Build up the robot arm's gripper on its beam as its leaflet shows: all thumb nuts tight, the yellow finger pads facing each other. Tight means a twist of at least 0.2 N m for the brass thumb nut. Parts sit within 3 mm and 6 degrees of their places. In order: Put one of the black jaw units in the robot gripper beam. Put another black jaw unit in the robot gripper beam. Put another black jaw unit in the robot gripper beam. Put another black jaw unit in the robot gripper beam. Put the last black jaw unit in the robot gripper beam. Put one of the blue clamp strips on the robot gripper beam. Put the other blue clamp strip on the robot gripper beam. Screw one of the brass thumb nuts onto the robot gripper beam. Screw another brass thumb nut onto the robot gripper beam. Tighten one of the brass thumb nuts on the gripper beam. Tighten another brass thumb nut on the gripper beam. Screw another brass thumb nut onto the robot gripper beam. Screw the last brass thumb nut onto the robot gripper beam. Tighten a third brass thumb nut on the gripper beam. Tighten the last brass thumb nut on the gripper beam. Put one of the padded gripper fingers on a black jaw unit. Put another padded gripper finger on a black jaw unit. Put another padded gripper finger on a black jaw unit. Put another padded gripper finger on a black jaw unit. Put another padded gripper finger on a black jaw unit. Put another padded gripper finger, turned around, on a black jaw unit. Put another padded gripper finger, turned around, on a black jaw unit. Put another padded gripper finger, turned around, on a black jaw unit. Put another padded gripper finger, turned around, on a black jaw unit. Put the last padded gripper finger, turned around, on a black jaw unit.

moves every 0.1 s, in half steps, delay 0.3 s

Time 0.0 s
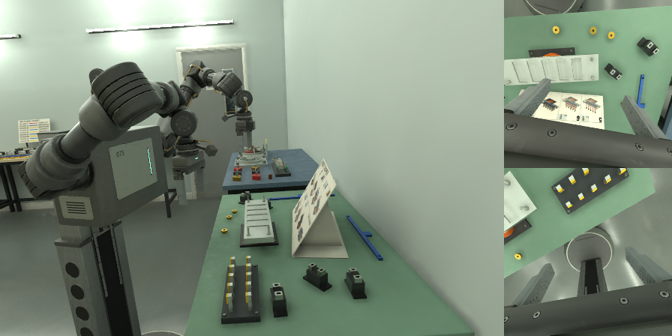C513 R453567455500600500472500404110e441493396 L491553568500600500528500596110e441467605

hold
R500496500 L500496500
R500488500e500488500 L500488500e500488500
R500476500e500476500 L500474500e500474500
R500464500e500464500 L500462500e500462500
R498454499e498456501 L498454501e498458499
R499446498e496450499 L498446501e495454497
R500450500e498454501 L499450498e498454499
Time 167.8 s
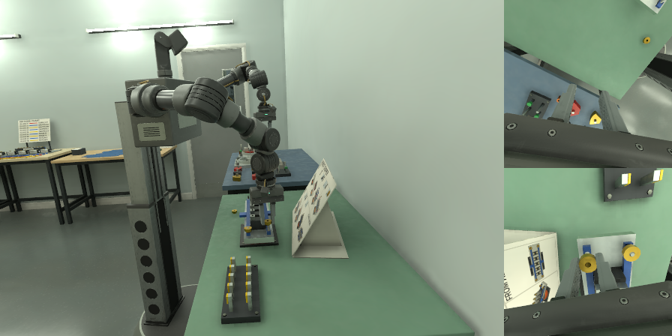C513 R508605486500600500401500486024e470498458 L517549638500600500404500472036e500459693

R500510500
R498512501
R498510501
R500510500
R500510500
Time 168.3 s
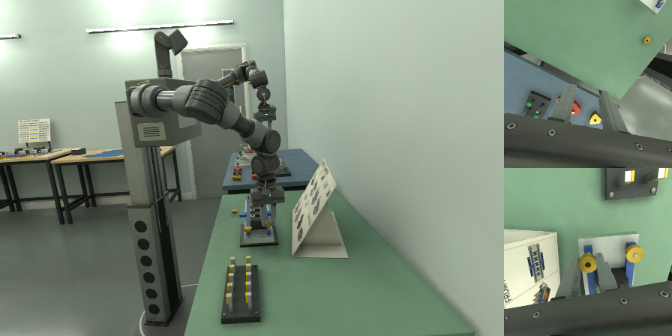C513 R509607486500600501401500486024e470499458 L517549638500600500404500472036e500459693

R500510500
R500508500
R500500500
hold
hold
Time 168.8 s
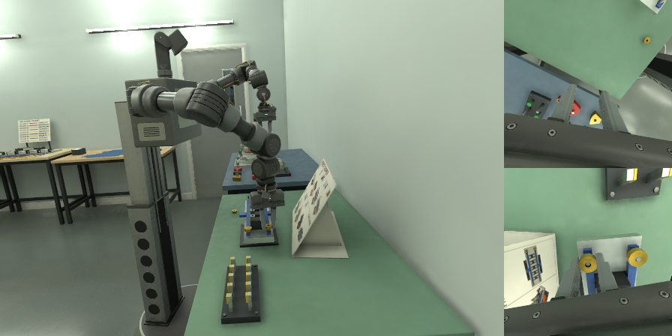C513 R509609486500600500401500486024e470501459 L517549638500600500404500472036e500459693

hold
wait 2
R501500502499546498500
R501500502499592498500
R501500502500614500500
R501500502500614500500
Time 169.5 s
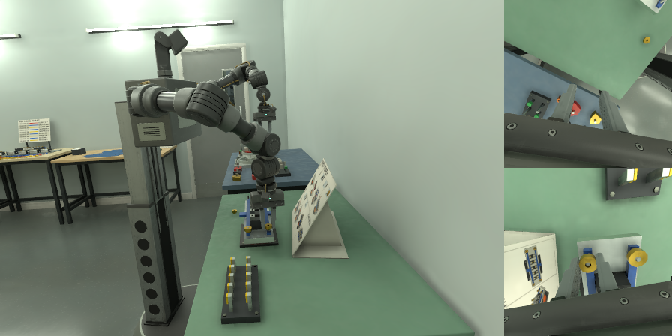C513 R509609486500600500401500486024e470501459 L517549638500600500404500472036e500459693

R501500502499616498500
R501500502500616500500
R500500500500616500500e493516496
R500500500500616500500
R502500499500616500500
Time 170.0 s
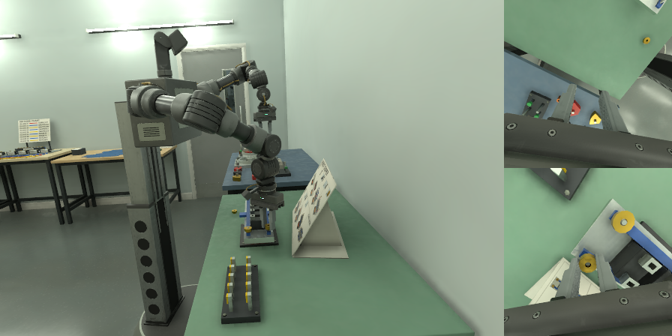C513 R509609486500600500430500571024e467506457 L517549638500600500404500472036e500459693

R502500499500616500500
R502500499500616500500
R502500499498616501500
R502500499498616501500e496514501
R502500499500616500500
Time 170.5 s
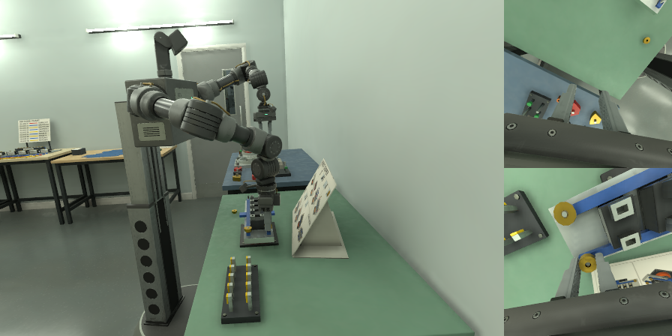C513 R509610486500600500526500597024e465511456 L517549638500600500404500472036e500459693

R500500500500616500500
R500500500500614500500
R500500500500614500500e502500501
R500500500500616500500
R500500500500616500500e502502501
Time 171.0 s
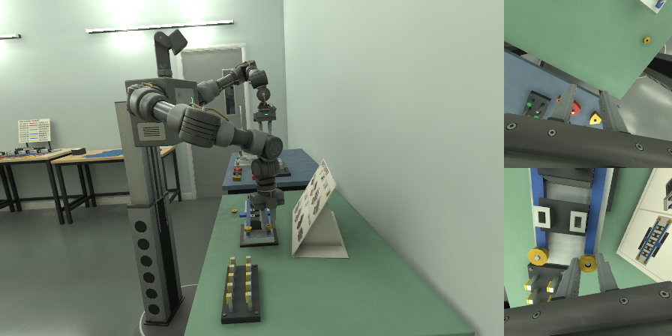C513 R509610486500600500597500526024e463516455 L517549638500600500404500472036e500459693

R500500500501616502500e502498501
R500500500501616502500
R500500500500614500500e502498501
R500500500500616500500
R500500500500616500500e501506502
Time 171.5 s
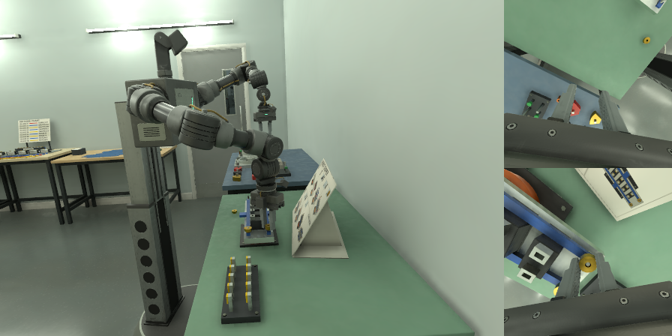C513 R509610486500600500571500430024e463517455 L517549638500600500404500472036e500459693

R500500500500616500500e500500500
R500500500500608500500e502494499
R500500500500568500500
R501500502500526500500
hold
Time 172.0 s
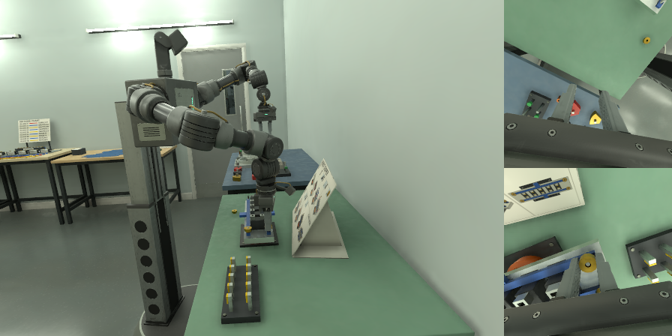C513 R509610486500600500475500403024e463517455 L517549638500600500404500472036e500459693

hold
L498518501500498500506
L497542497500496500500
L486576487500484500500
L474600474500468500500
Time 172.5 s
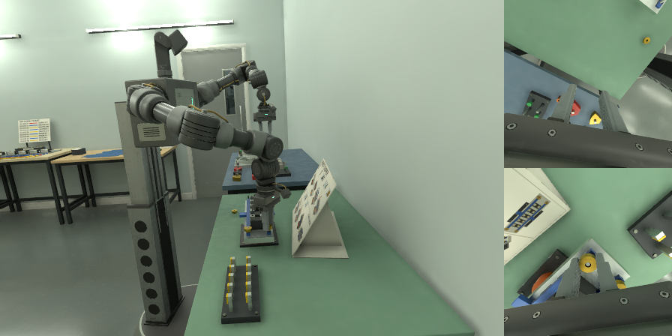C513 R509610486500600500448500415024e463517455 L517549638500600500404500472036e500459693

L455608457500446500500e546568448
L439602440499428498500
L428590429499416498500
L422580422498408501500
L419574419498402501500e531568381
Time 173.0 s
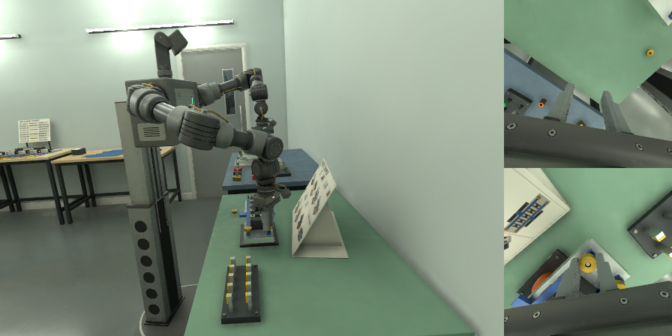C513 R509610486500600500448500415024e463517455 L512569633500600500413500451042e508472687

L417572419500400500500
L417574419499402498500
L420578421499404498500
L428588429498412501500
L437598439498422501500
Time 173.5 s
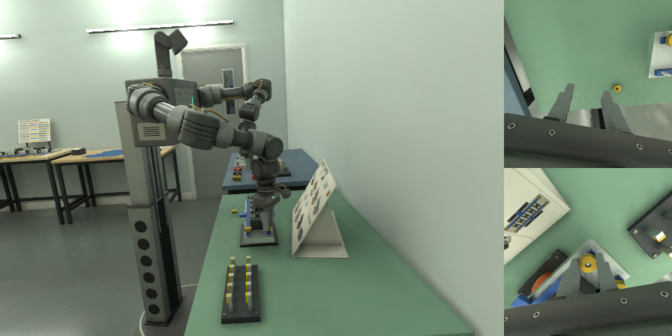C513 R509610486500600500448500415024e463517455 L491590613500600501477501403042e517490658

L452608453500438500500e469606436
L466608468500456500500e468596461
L481586483499476498500
L493558496
L501530502
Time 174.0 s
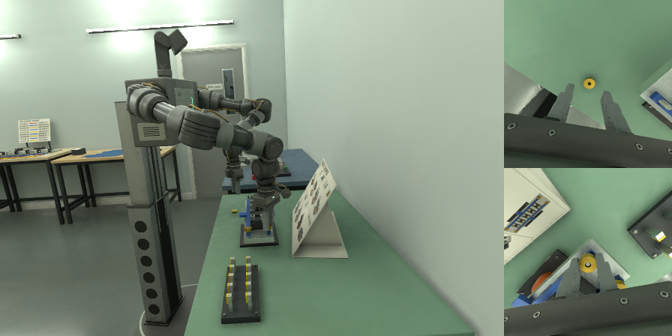C513 R509610486500600500448500415024e463517455 L474614595500600501548501412042e513517632

L502510501498500501500
hold
hold
L499512498
L496524495
